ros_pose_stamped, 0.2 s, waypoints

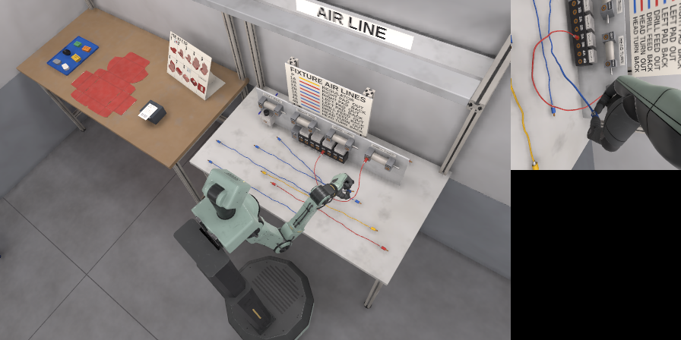R 589 -114 207, 41 -50 -76, 78 63 0, 1, tips 22 41 129, 24 68 131, 8 54 76, -14 51 68. Base. Camera -129 -599 1925, 24 46 -86, 73 -67 -15
pose: {position: {x: 0.5888, y: -0.1144, z: 0.2066}, orientation: {x: 0.406, y: 0.847, z: -0.147, w: 0.311}}
gripper: {position: 0.0009}
thumb: {thumb_x: 0.0216, thumb_y: 0.0409, thumb_z: 0.1291}
index: {index_x: 0.0244, index_y: 0.0680, index_z: 0.1313}
middle: {middle_x: 0.0079, middle_y: 0.0537, middle_z: 0.0756}
ring: {ring_x: -0.0140, ring_y: 0.0513, ring_z: 0.0675}
base: {forward: 0.0000, left: 0.0000, turn_left: 0.000}

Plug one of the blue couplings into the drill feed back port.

pose: {position: {x: 0.5971, y: -0.1352, z: 0.2088}, orientation: {x: 0.354, y: 0.870, z: -0.128, w: 0.319}}
gripper: {position: 0.0000}
thumb: {thumb_x: 0.0229, thumb_y: 0.0518, thumb_z: 0.1241}
index: {index_x: 0.0264, index_y: 0.0576, index_z: 0.1258}
middle: {middle_x: 0.0078, middle_y: 0.0538, middle_z: 0.0755}
ring: {ring_x: -0.0141, ring_y: 0.0514, ring_z: 0.0675}
